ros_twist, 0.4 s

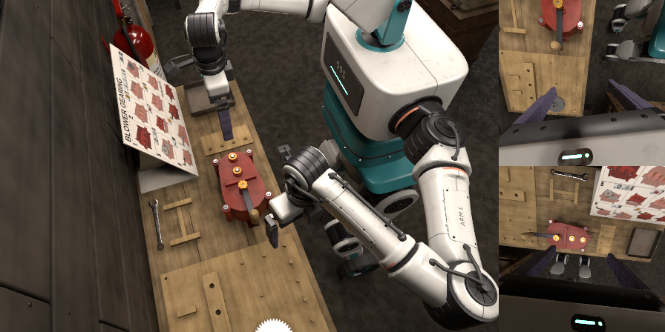R 439 -47 1119, 0 0 -100, 0 -100 0, 128. L 341 270 1043, 0 0 -100, -97 -25 0, 128. Base. Camera 483 558 1824, -8 -52 -85, -96 27 -7

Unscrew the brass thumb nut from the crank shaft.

right_twist: {linear: {x: 0.000, y: 0.000, z: 0.000}, angular: {x: 0.00, y: 0.00, z: 0.00}}
right_gripper: {position: 0.128}
left_twist: {linear: {x: 0.000, y: 0.000, z: 0.000}, angular: {x: 0.00, y: 0.00, z: 0.00}}
left_gripper: {position: 0.128}
cmd_vel: {linear: {x: 0.062, y: 0.000}, angular: {z: -0.002}}
